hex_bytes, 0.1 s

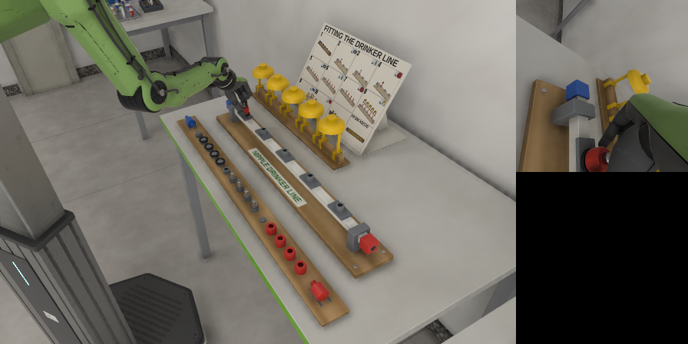R -90 688 1173, 33 94 -6, 16 0 99, 19, tips 15 23 124, 15 71 125, 6 44 74, -10 40 66. Base. Camera 786, -4 63 77, 100 7 0

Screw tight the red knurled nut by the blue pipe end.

8067FD8097B177D773CBD800800800800800800800800800800800800800800800
